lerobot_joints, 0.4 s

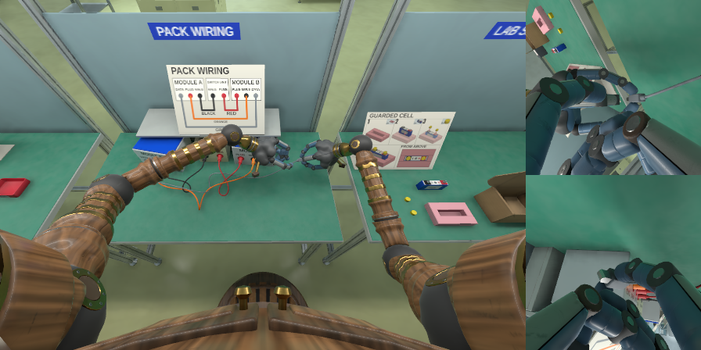R joints 64 28 -69 98 60 -77 -107, 717 -204 112, 35 60 -72, -55 76 36, 0, tips 0 34 114, 16 0 180, -1 -9 139, -15 0 180. L joints 41 55 -94 98 88 -47 -25, 646 -111 183, 3 -81 -59, -34 55 -76, 0, tips 0 -35 115, 25 0 179, -1 8 140, -25 0 179. Torso joints 495. Base. Head 0 56. Camera 109 -1 877, 55 0 -83, 0 -100 0
{"right_j1.pos": 64.4, "right_j2.pos": 27.9, "right_j3.pos": -68.7, "right_j4.pos": 97.9, "right_j5.pos": 59.6, "right_j6.pos": -77.1, "right_j7.pos": -107.2, "right_grip.pos": 0, "right_thumb_x.pos": 0.0, "right_thumb_y.pos": 34.3, "right_thumb_z.pos": 114.2, "right_index_x.pos": 15.6, "right_index_y.pos": 0.1, "right_index_z.pos": 180.1, "right_middle_x.pos": -0.6, "right_middle_y.pos": -8.5, "right_middle_z.pos": 138.7, "right_ring_x.pos": -14.8, "right_ring_y.pos": 0.3, "right_ring_z.pos": 180.0, "left_j1.pos": 40.8, "left_j2.pos": 55.1, "left_j3.pos": -93.6, "left_j4.pos": 98.0, "left_j5.pos": 88.2, "left_j6.pos": -47.0, "left_j7.pos": -24.5, "left_grip.pos": 0, "left_thumb_x.pos": 0.0, "left_thumb_y.pos": -34.8, "left_thumb_z.pos": 114.7, "left_index_x.pos": 24.8, "left_index_y.pos": 0.0, "left_index_z.pos": 178.8, "left_middle_x.pos": -0.6, "left_middle_y.pos": 7.7, "left_middle_z.pos": 139.5, "left_ring_x.pos": -24.9, "left_ring_y.pos": -0.3, "left_ring_z.pos": 178.7, "t1.pos": 495.3, "forward.pos": 0.0, "left.pos": 0.0, "turn_left.pos": 0.0, "pan.pos": 0.1, "tilt.pos": 56.1}

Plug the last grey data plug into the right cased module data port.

{"right_j1.pos": 82.0, "right_j2.pos": 13.0, "right_j3.pos": -73.5, "right_j4.pos": 106.8, "right_j5.pos": 56.2, "right_j6.pos": -75.2, "right_j7.pos": -123.6, "right_grip.pos": 0, "right_thumb_x.pos": 0.0, "right_thumb_y.pos": 34.4, "right_thumb_z.pos": 120.9, "right_index_x.pos": 2.8, "right_index_y.pos": -0.2, "right_index_z.pos": 173.6, "right_middle_x.pos": 0.0, "right_middle_y.pos": -15.6, "right_middle_z.pos": 127.2, "right_ring_x.pos": -2.6, "right_ring_y.pos": 0.7, "right_ring_z.pos": 173.5, "left_j1.pos": 39.4, "left_j2.pos": 55.0, "left_j3.pos": -92.9, "left_j4.pos": 96.3, "left_j5.pos": 89.4, "left_j6.pos": -47.5, "left_j7.pos": -25.8, "left_grip.pos": 0, "left_thumb_x.pos": 0.0, "left_thumb_y.pos": -34.5, "left_thumb_z.pos": 121.4, "left_index_x.pos": 24.9, "left_index_y.pos": -0.5, "left_index_z.pos": 178.9, "left_middle_x.pos": -0.3, "left_middle_y.pos": 16.4, "left_middle_z.pos": 126.8, "left_ring_x.pos": -24.8, "left_ring_y.pos": -0.4, "left_ring_z.pos": 178.7, "t1.pos": 495.4, "forward.pos": 0.0, "left.pos": 0.0, "turn_left.pos": 0.0, "pan.pos": 0.0, "tilt.pos": 56.0}
